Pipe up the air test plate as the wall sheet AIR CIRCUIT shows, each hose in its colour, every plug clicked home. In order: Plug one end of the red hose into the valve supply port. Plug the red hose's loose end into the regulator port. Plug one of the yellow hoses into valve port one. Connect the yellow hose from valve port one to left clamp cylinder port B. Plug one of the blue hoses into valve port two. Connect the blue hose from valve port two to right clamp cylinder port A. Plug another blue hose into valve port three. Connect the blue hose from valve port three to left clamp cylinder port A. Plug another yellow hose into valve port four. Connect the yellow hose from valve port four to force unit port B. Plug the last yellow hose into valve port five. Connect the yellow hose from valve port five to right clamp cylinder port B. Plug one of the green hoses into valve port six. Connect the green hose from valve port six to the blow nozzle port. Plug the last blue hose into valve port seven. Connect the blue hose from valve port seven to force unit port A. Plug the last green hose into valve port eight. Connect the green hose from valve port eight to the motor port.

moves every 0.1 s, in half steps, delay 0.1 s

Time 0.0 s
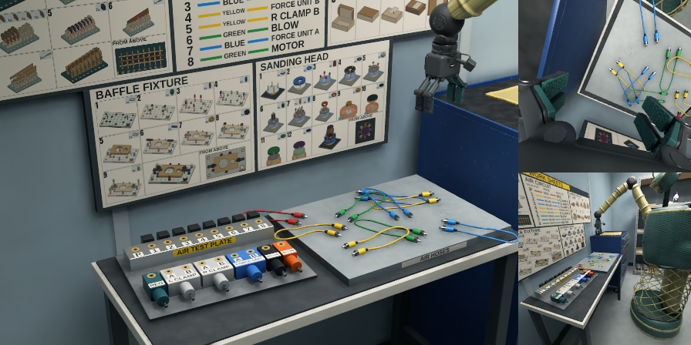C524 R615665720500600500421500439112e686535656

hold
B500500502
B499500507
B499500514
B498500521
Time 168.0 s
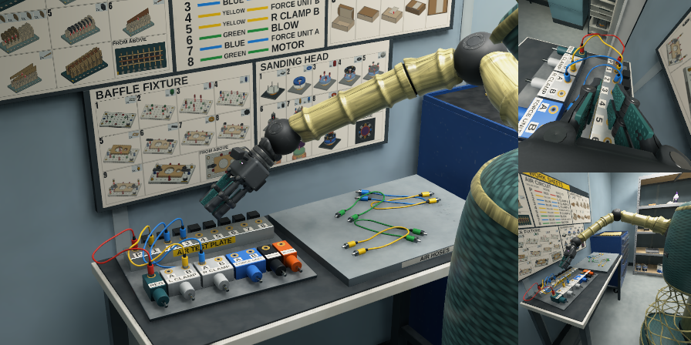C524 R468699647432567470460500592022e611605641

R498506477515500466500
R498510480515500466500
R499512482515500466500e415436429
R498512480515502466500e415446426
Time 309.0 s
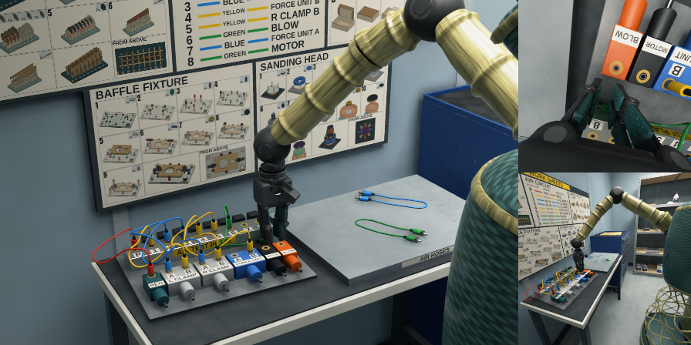C524 R503720651500600500409500459021e582580615

R499500501500502500504
R496500501500504500510
R493500504500504500500
R491502505500506500504
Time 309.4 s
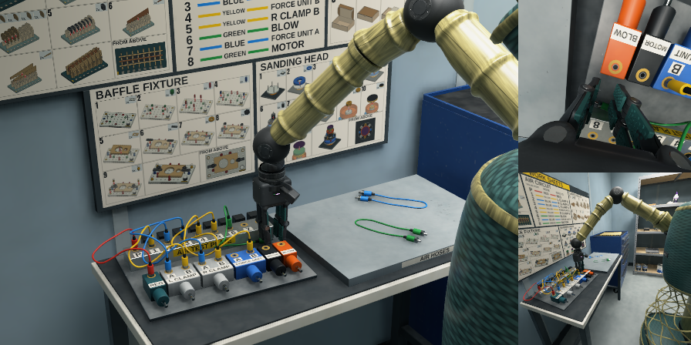C524 R502721652500600500408500460031e581581615

R491502505500506500500
R490502504500506500500
R491504503
R494508503500504500500
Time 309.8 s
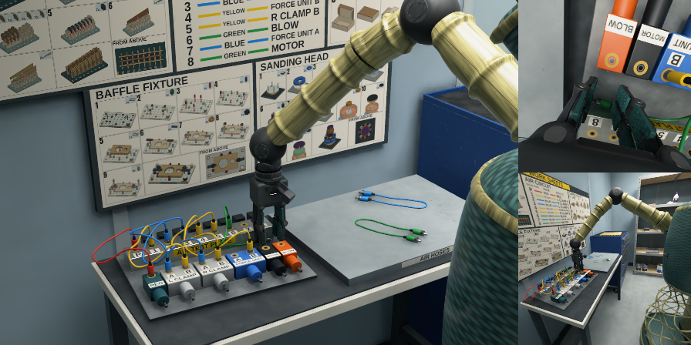C524 R500721653500600500407500464035e580583615

R497510503
R496510501500500500503
R497508500500500500503
R499506499500500500503
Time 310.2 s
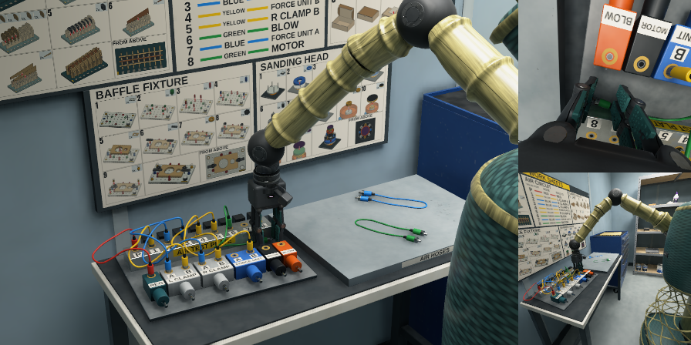C524 R499723653500600500406500465035e579584615

R500502500500500500503
R500502500500500500490
R500502500500500500490
R501502499500500500490
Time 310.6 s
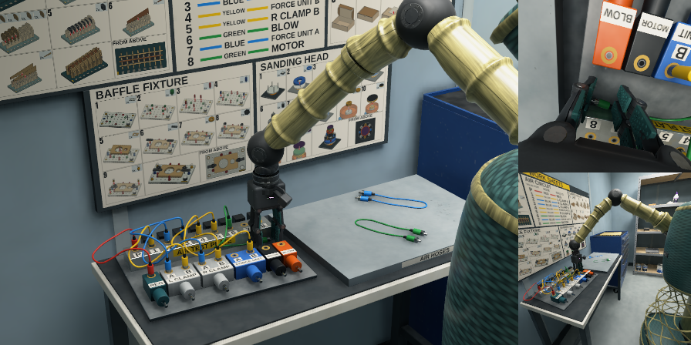C524 R499723654500600500406500466027e579584615

hold
hold
hold
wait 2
R501504496499498499500
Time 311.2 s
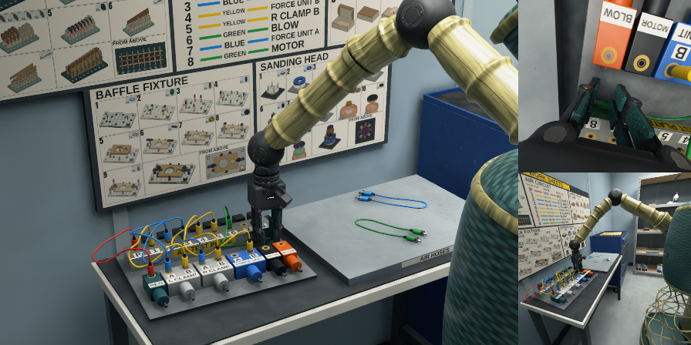C524 R499723653499600500406499466026e579584615

R503502494
R504502490499496499500
R507502487500496500500
R507502487500494500500
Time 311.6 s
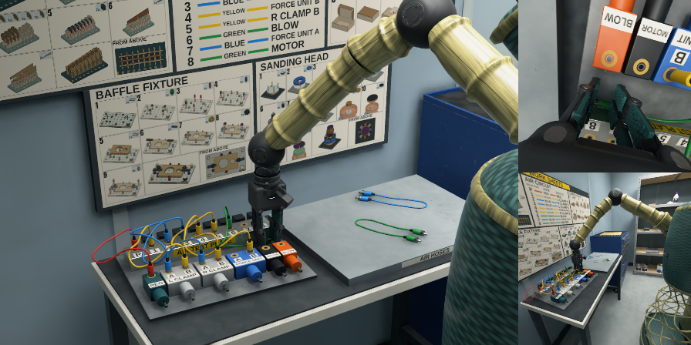C524 R500723652499600500407499463026e579583615

R507502487499494499500
R507502487499496499500
R507502487499496499500
R507502490499496499500
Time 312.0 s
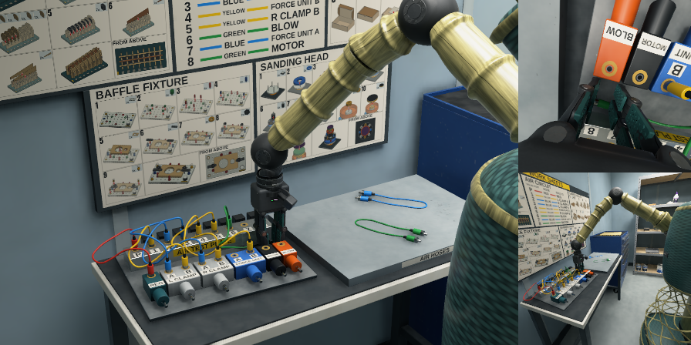C524 R502723650500600500408500460026e580582614

R504502493499496499500
hold
hold
R501502499500500500500
hold
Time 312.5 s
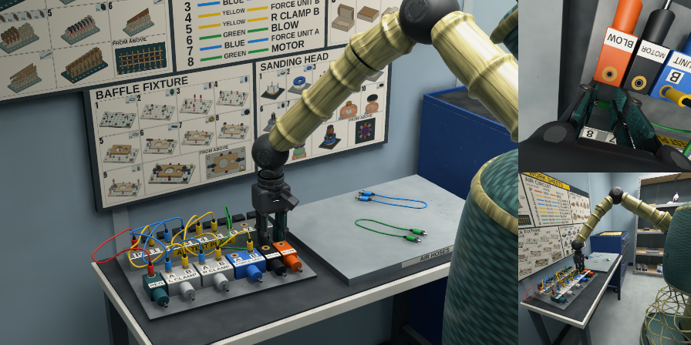C524 R502723649500600500409500458026e580581614

hold
R500502500500500500510
R500502500500500500507
hold
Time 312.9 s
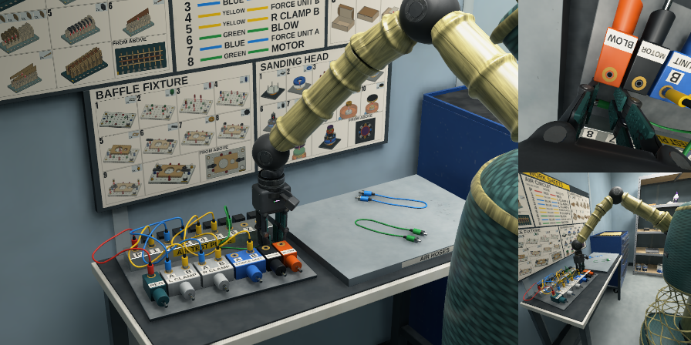C524 R502723649499600500409500458034e580581614

hold
R500500500
R500490500
R500478500
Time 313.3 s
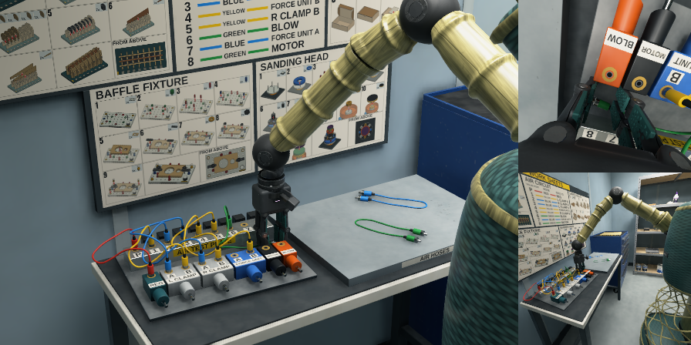C524 R502723649500600500409500458033e580581614

R499462501
R497452503
R499456504e518482499
R500470503
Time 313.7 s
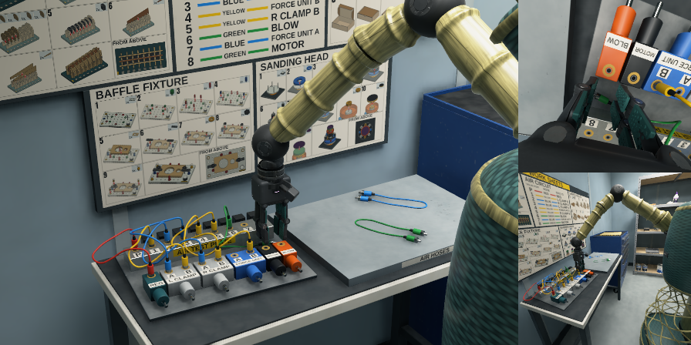C524 R502715649500600500409500458033e583576613

R499484501
hold
hold
hold
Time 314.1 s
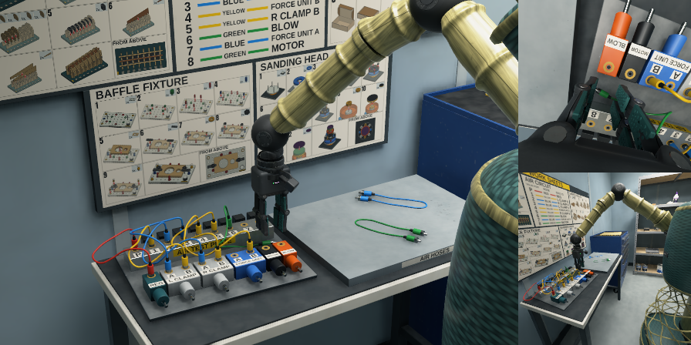C524 R502712649500600500409500458033e584575612

hold
hold
R500500500500504500500
R500500500500508500500
R499500499500512500500
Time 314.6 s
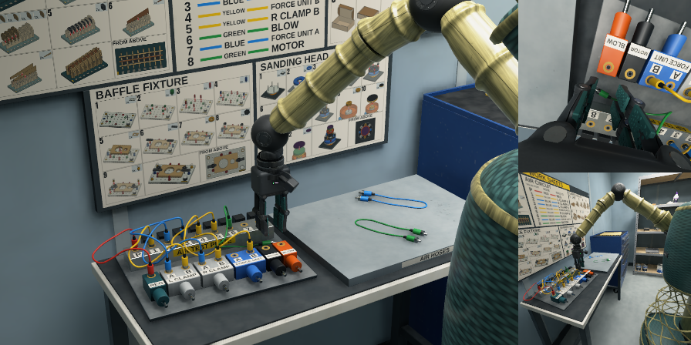C524 R502712650500600500408500460033e584575612

R499500499500518500494
R497500500501526499500
R496500501503532500492
R497500500503534500500
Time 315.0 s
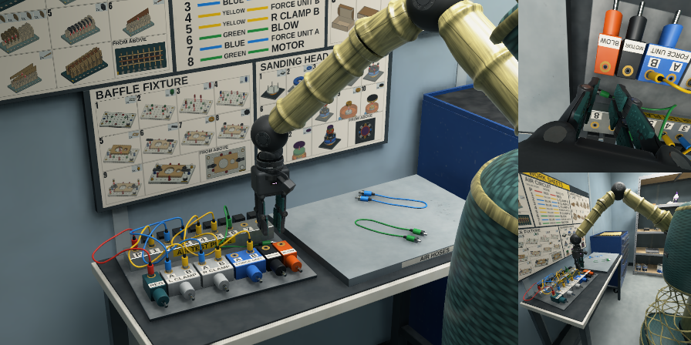C524 R501712650500600501403500475025e580574609

R497500500501536501500
R497500500500536500500
R497500500501536499500
R497498500503534500500
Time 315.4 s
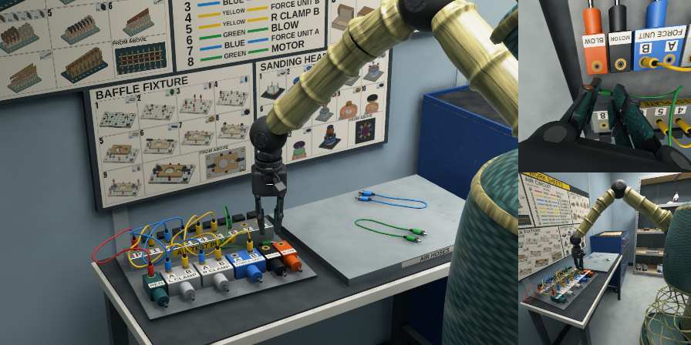C524 R501713650500600501400500503023e576573604

R496498499503534500500e482496481
R497500500501536499500
R496502501501536499500
R496500501501536499500
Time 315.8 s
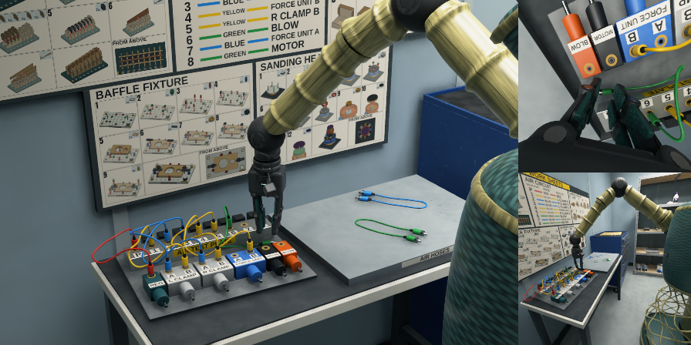C524 R500713650501600503404500529023e571573599

R497498500503534500500
R497500500503534500500
R497502500501536499500
R496502499501536499500
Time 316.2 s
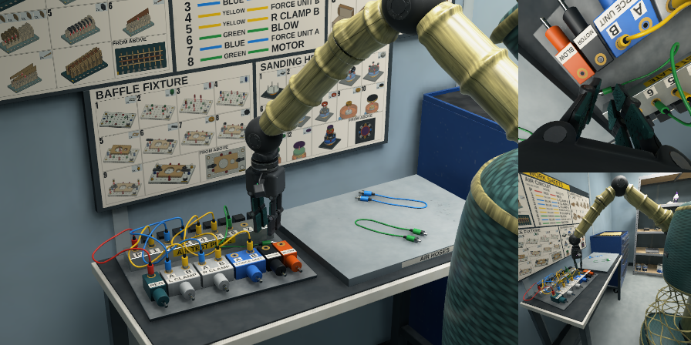C524 R499713650502600504415500553023e566573594

R497500500501536499500
R497498500501534499500
R497500500501534499500e483504486
R497502500501534499500
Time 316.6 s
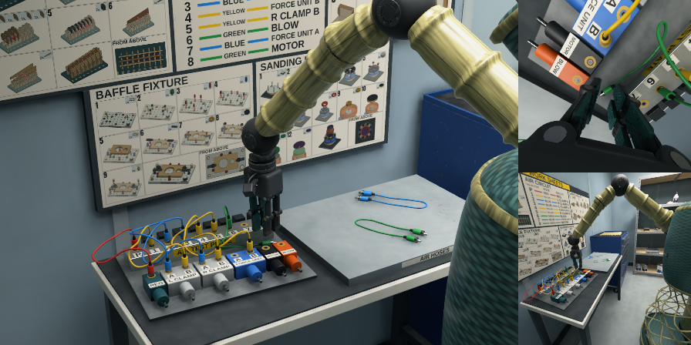C524 R499713650504600504433500574023e562573590

R496500501501534499500
R492500500501532499500
R487500501500526500500
R486502503500520500500
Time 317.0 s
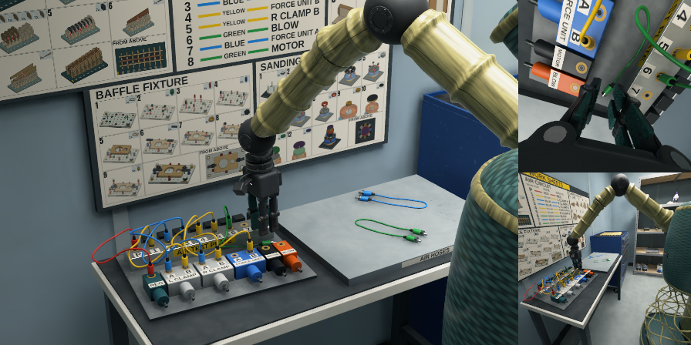C524 R497713650506600503453500588023e557575586

R486502503501514499500
R484502501501508499500
R487502501
hold
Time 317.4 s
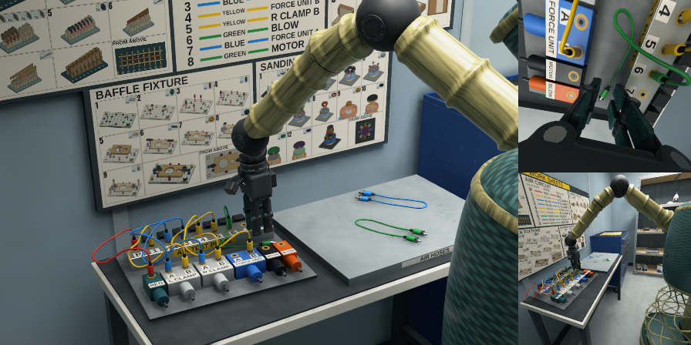C524 R494713651507600503462500592023e554578585

hold
hold
R499498499
R499500499
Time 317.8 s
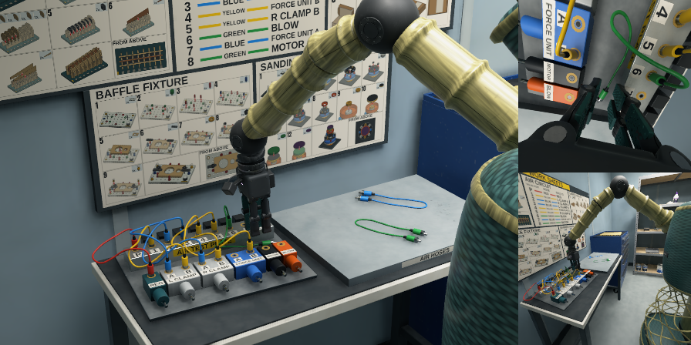C524 R494713651507600503461500592023e554578585

R500508497500502500500
R501518496500504500500
R501528499
R500532500500502500500
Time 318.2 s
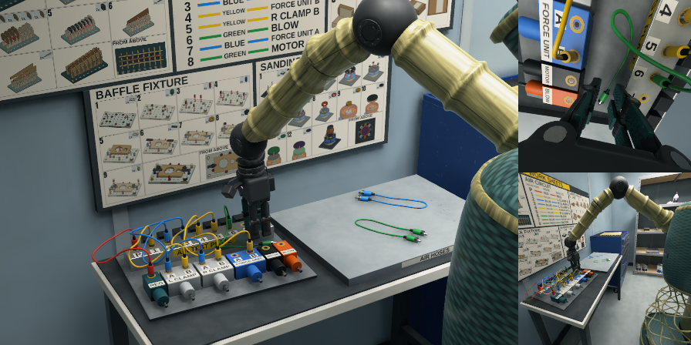C524 R494717650507600503463500593023e553580586

R500530503
R500526503
R501524504
R501524504
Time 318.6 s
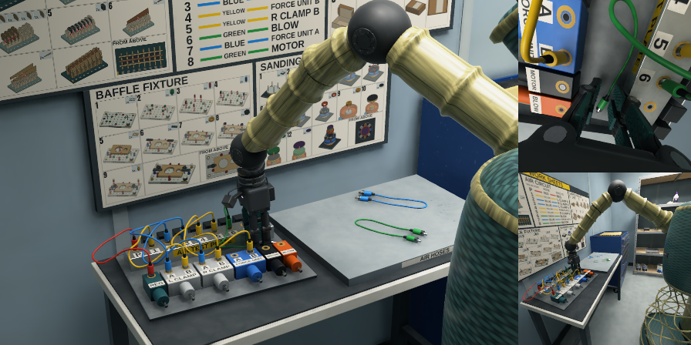C524 R494723651507600503464500593023e551584587

R501518501
R500514503
R500510503500500500477
hold
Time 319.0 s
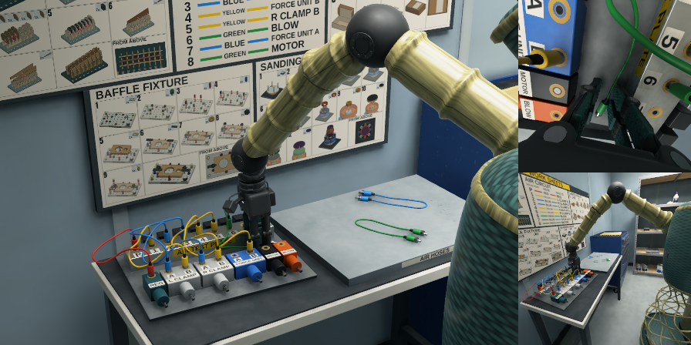C524 R494725651506600503463500593022e551585588

hold
hold
R500504500
hold
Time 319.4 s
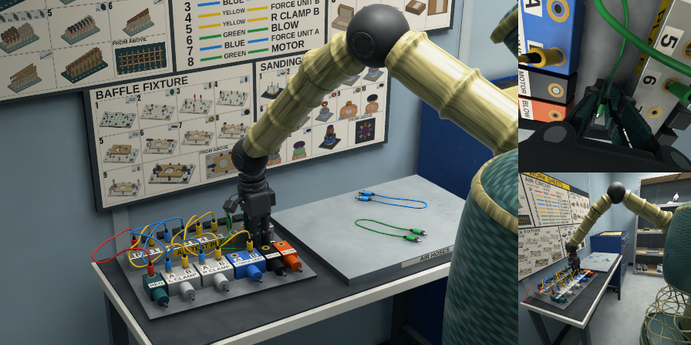C524 R494726651506600503463500593012e551585588

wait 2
R500498500
R500492500
R500480500
R501468499503502503500
R501462496504506507500
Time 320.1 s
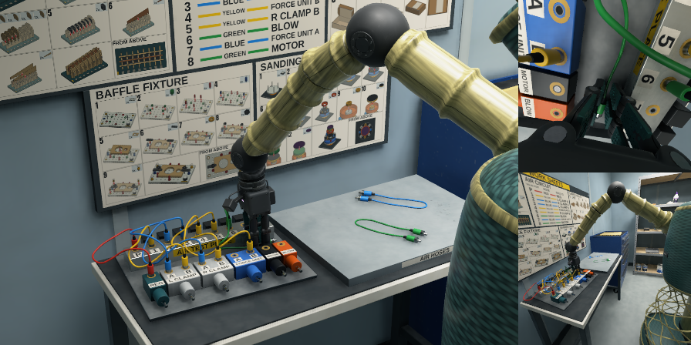C524 R494723651506600503464499593012e552583587

R501460496507508510500e522458485
R504460496511510514500
R506462494512512519500
R506468489515516522500
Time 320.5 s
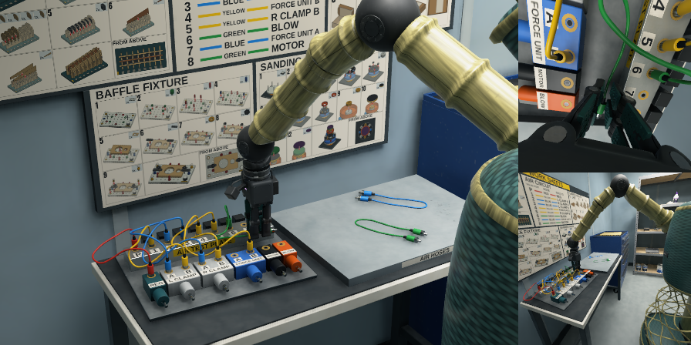C524 R495715651497599510470490595012e557573582

R506472489516518526500
R507476487518518527500
R509480489515518527500
R510482487515518527500
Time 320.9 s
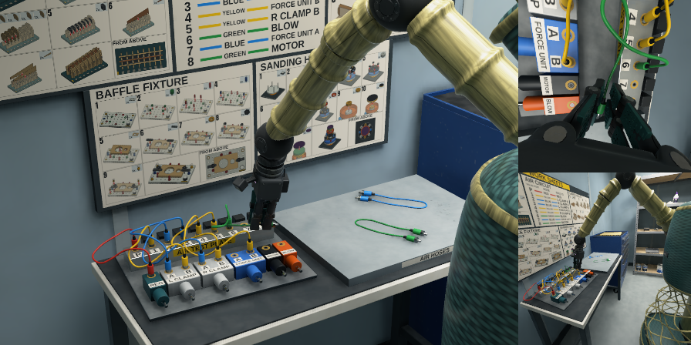C524 R496709648480595523487474596012e561563576

R510484485515518527500
R513488479515518527500
R515490478514518529500
R515492478512516530500
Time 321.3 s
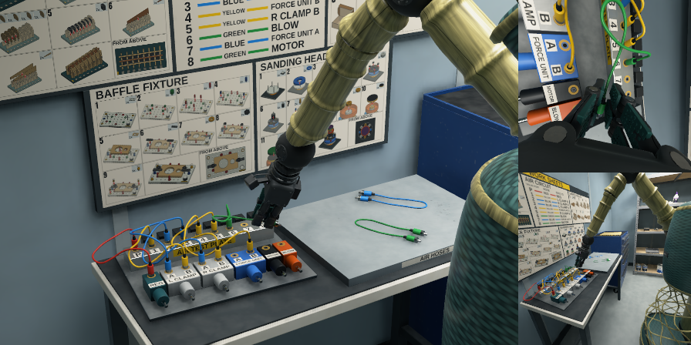C524 R499706644466586537506463593012e567557574

R515492478512516530500
R513492479511516528500e528492523
R512492478509516530500e526498530
R513494479507516530500
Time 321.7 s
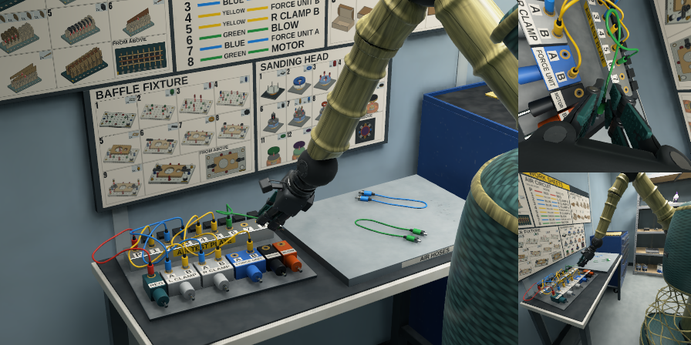C524 R502704640453573549526459587012e573555580

R513496479504514533500
R510496482501512533500
R510494482501514533500
R510494482498514532500e530524557
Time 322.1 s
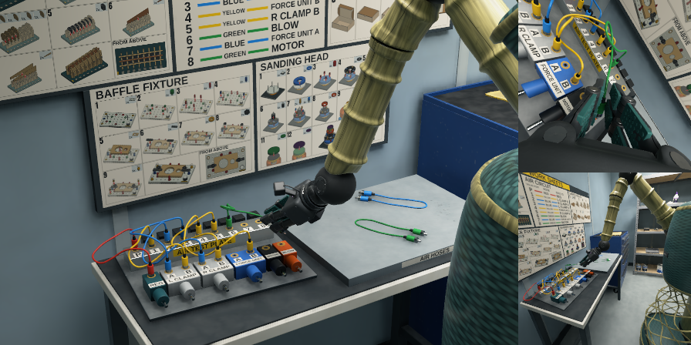C524 R504703635443560556545466582012e581558592

R510494482498512532500
R512496483499512534500
R512498483502512534500
R514502483504512533500
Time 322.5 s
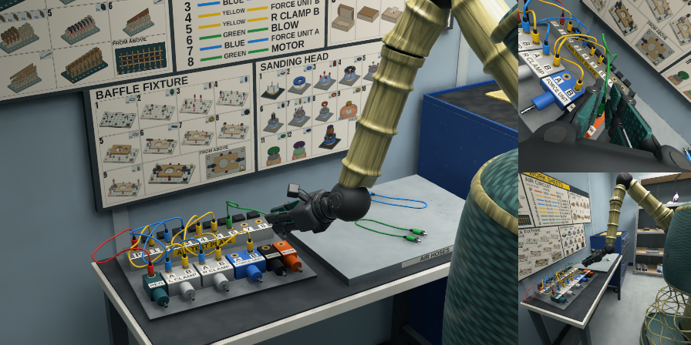C524 R507701632436545562560479577012e587564604

R514504483506510533500e509564564
R519508485509510533500e514584578
R520514489512510533500e514600584
R518516496514512529500e510604577
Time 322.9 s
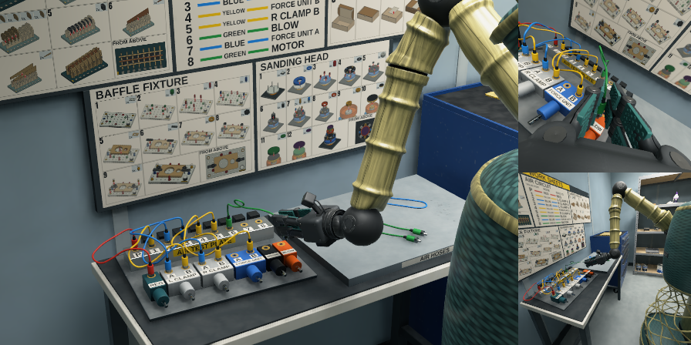C524 R511702628433526569570491571012e590580619

R515518505514510526500e496590554
R508518514512508521500
R501516521510506516500
R491512528505506509500
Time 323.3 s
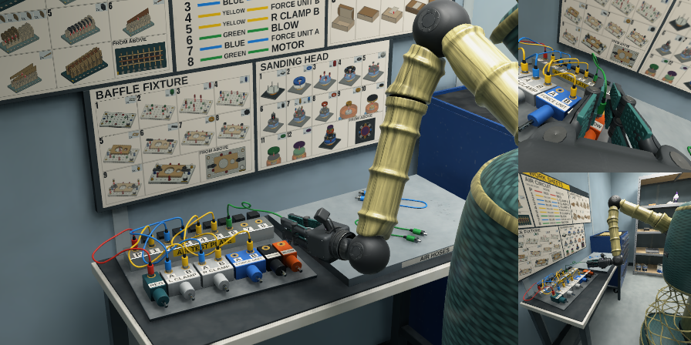C524 R513705630435509576576498565012e588595628

R487510532503504506500
R485506528
R485504522e517516514
R488502514e526516522
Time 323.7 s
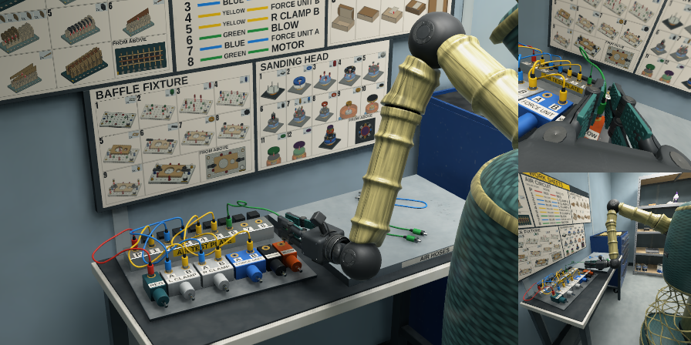C524 R511707636437505577577500563012e589599630

R494502508e521520519
R497500506e513510510
R499500501
hold
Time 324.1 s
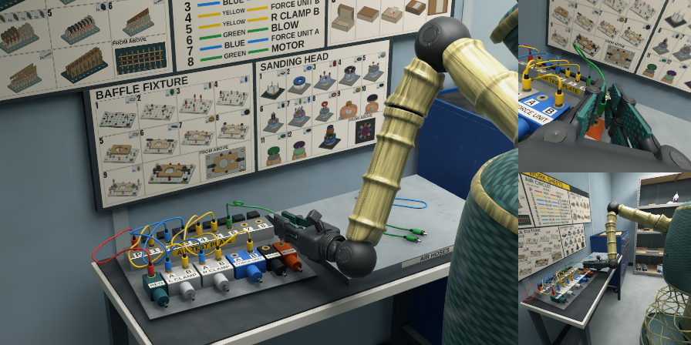C524 R509708638437505577577500563012e593602633

hold
R500504497
R500510497
R500512497
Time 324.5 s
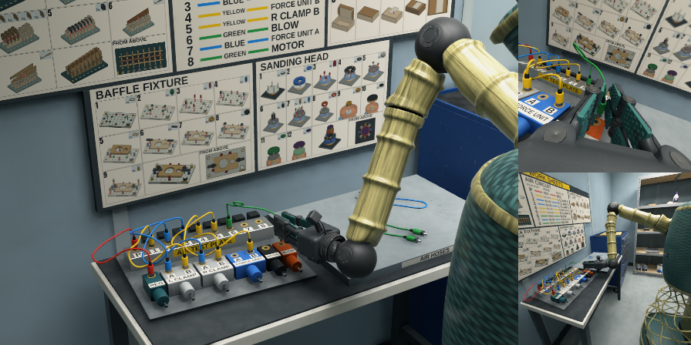C524 R509709638437505577577500564012e592603633

R500512500
R500512500
R499514499
R500516500500500500500
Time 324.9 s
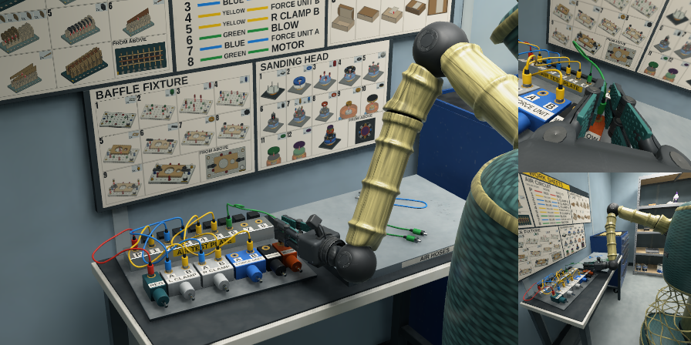C524 R509710638437504577577500563012e591605633

R500520500
R500522500
R500526500
hold
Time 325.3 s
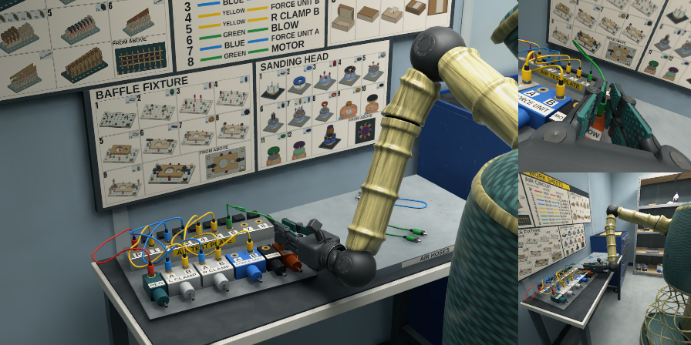C524 R510712638437502577577500563012e590607634

hold
R500508500
R500500500
R500496500
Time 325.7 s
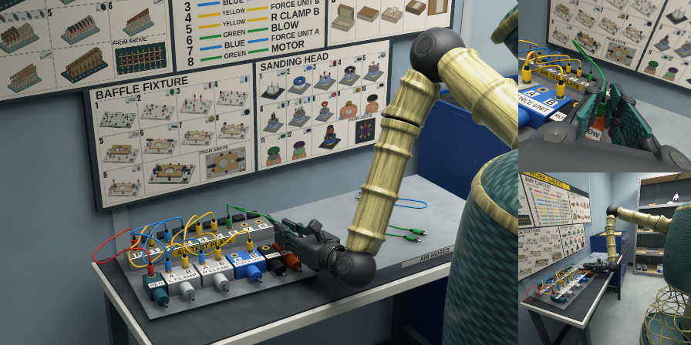C524 R509712638437503577577500563012e591607634

Re499490496
R499496499
hold
hold
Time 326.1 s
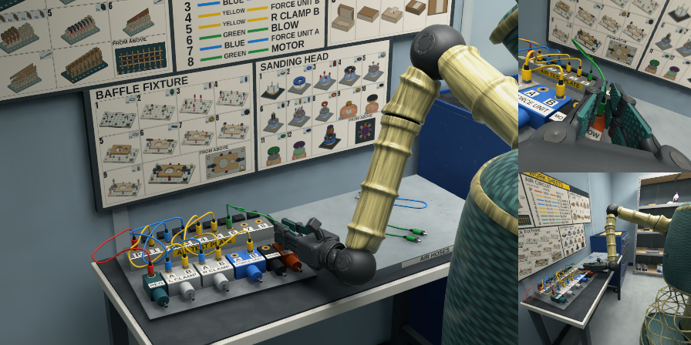C524 R509712638437505577577500563012e590606633

R500498497
R500502497500500500512
hold
hold
hold
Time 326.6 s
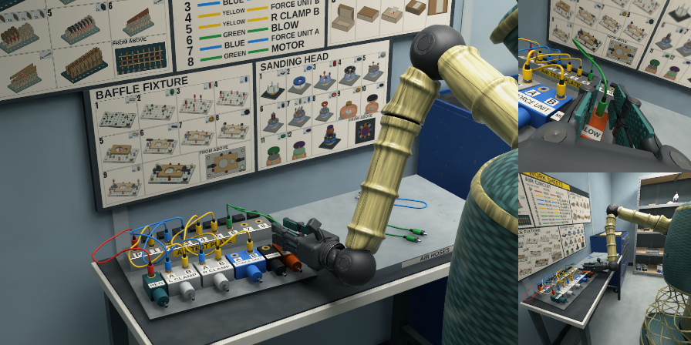C524 R509712638437505577577500563025e590606633

hold
R504498496
R510494490
R516484482
R519474476
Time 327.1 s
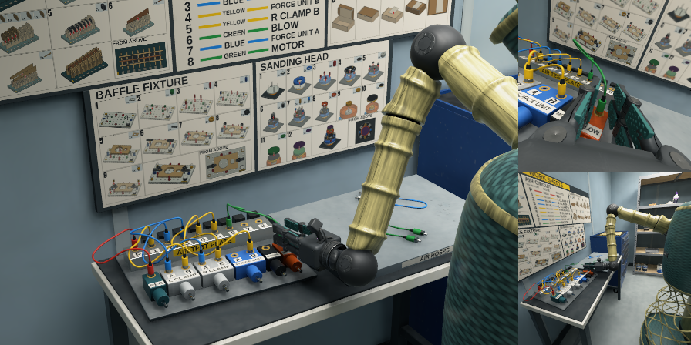C524 R511712636437505577577500563025e591605633

R522464474499498499500
R524458476496496496500e527448491
R523454486490492493500e547432488
R520458498486488488500e565424490
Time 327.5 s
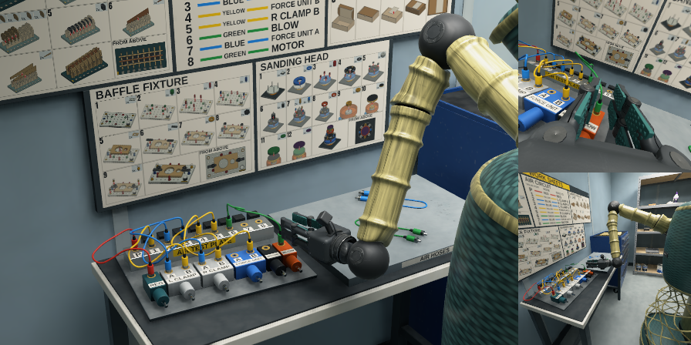C524 R516704631435508575576499565025e598594632

R518468510483484483500
R517478517479482478500
R517484520478480477500
R517486523479480476500
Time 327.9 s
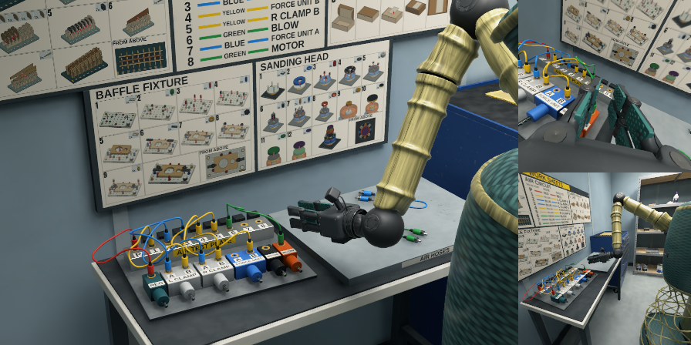C524 R520697634429527565567499574025e616578629

R517486523479478473500e578430466
R517486523479480473500e567432460
R517484520479480473500e556438460
R517486520481478471497
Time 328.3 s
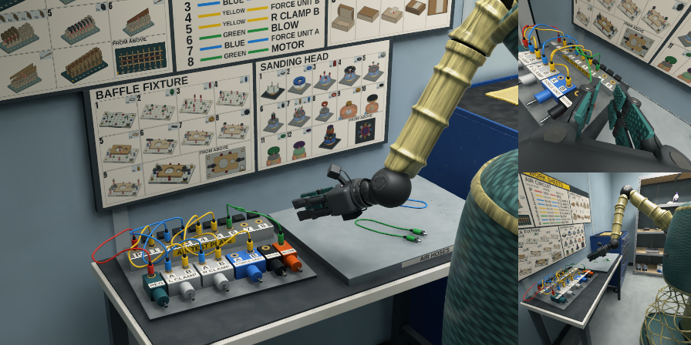C524 R523695638427549548555499584025e631565622

R517486523484478471500
R518486522486478471500
R518484522488476473500
R517484523489472474500
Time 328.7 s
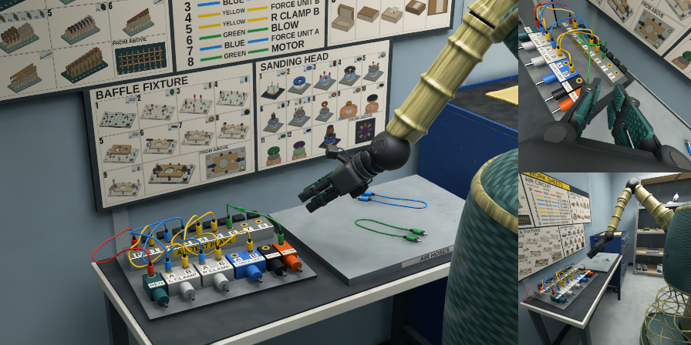C524 R527692643433568530540499592022e638556615

R517484523492470477500
R517484523495468483500
R517488523496466487500
R518490524497464489500
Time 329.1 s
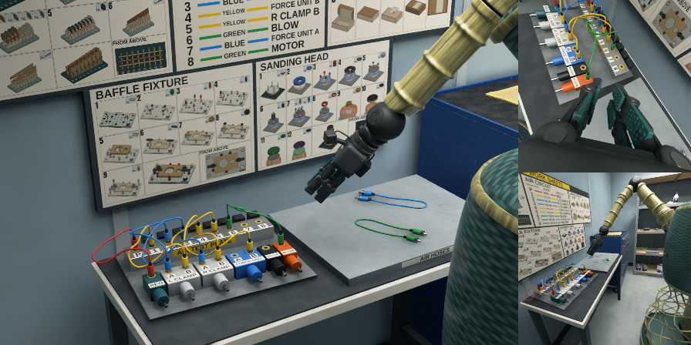C524 R531688648439579511518499598022e645556616

R518494524499464490500
R517496523499462490500e540540533
R518500524502462490500e535542533
R519502526502462490500e528542532
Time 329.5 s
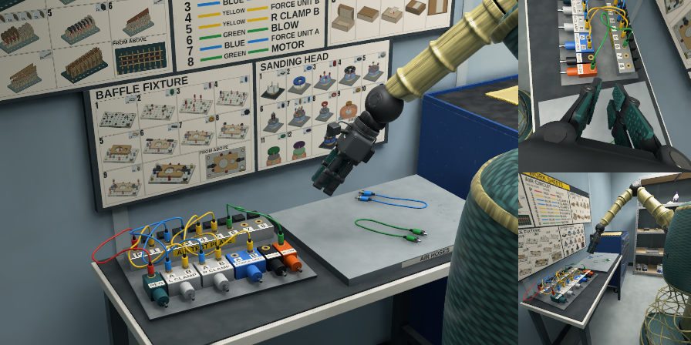C524 R535687654445583494489500599022e654564623

R518504524502464490500
R517502523503464492500
R518504524503462492500
R519504526503462492500
